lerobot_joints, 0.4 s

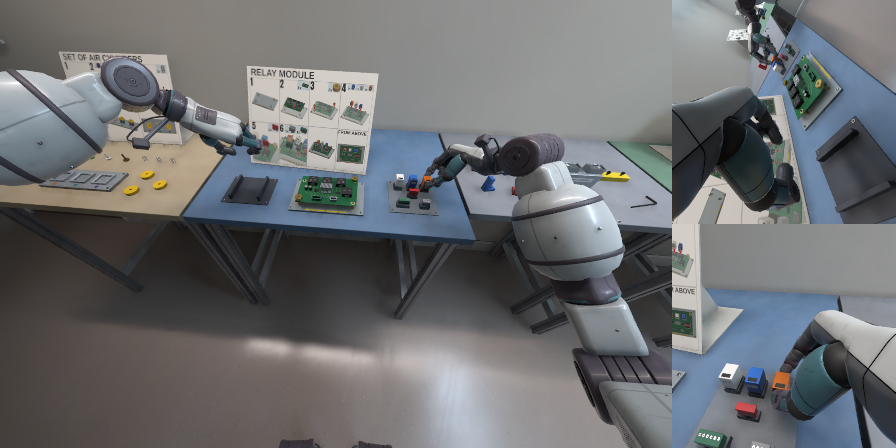R joints 56 38 -10 106 52 -74 41, 786 -268 50, 8 53 -84, 99 -14 0, 11, tips 22 36 153, 23 80 154, 9 54 93. L joints 104 65 -70 101 108 -52 -74, 780 285 135, 49 -6 -87, 2 100 -6, 17, tips 25 -32 133, 25 -85 135, 9 -54 92. Torso joints 388. Base. Camera 228 3 494, 64 2 -77, 4 -100 0
{"right_j1.pos": 56.1, "right_j2.pos": 37.7, "right_j3.pos": -9.6, "right_j4.pos": 106.2, "right_j5.pos": 51.5, "right_j6.pos": -73.7, "right_j7.pos": 40.5, "right_grip.pos": 9, "right_thumb_x.pos": 21.6, "right_thumb_y.pos": 36.0, "right_thumb_z.pos": 152.8, "right_index_x.pos": 23.3, "right_index_y.pos": 80.3, "right_index_z.pos": 154.4, "right_middle_x.pos": 8.6, "right_middle_y.pos": 54.4, "right_middle_z.pos": 92.6, "left_j1.pos": 103.6, "left_j2.pos": 65.0, "left_j3.pos": -70.0, "left_j4.pos": 100.5, "left_j5.pos": 108.2, "left_j6.pos": -52.2, "left_j7.pos": -73.7, "left_grip.pos": 14, "left_thumb_x.pos": 24.6, "left_thumb_y.pos": -31.8, "left_thumb_z.pos": 133.0, "left_index_x.pos": 25.4, "left_index_y.pos": -84.7, "left_index_z.pos": 134.8, "left_middle_x.pos": 8.6, "left_middle_y.pos": -53.9, "left_middle_z.pos": 92.5, "t1.pos": 388.3, "forward.pos": 0.0, "left.pos": 0.0, "turn_left.pos": 0.0}

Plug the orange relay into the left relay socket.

{"right_j1.pos": 57.6, "right_j2.pos": 38.0, "right_j3.pos": -9.5, "right_j4.pos": 106.8, "right_j5.pos": 52.1, "right_j6.pos": -75.5, "right_j7.pos": 41.4, "right_grip.pos": 0, "right_thumb_x.pos": 22.6, "right_thumb_y.pos": 47.0, "right_thumb_z.pos": 150.8, "right_index_x.pos": 24.4, "right_index_y.pos": 70.1, "right_index_z.pos": 151.9, "right_middle_x.pos": 8.7, "right_middle_y.pos": 53.7, "right_middle_z.pos": 85.6, "left_j1.pos": 103.6, "left_j2.pos": 65.0, "left_j3.pos": -70.0, "left_j4.pos": 100.5, "left_j5.pos": 108.2, "left_j6.pos": -52.2, "left_j7.pos": -73.7, "left_grip.pos": 14, "left_thumb_x.pos": 24.8, "left_thumb_y.pos": -31.7, "left_thumb_z.pos": 132.9, "left_index_x.pos": 25.4, "left_index_y.pos": -84.6, "left_index_z.pos": 134.8, "left_middle_x.pos": 8.6, "left_middle_y.pos": -53.9, "left_middle_z.pos": 92.6, "t1.pos": 388.3, "forward.pos": 0.0, "left.pos": 0.0, "turn_left.pos": 0.0}
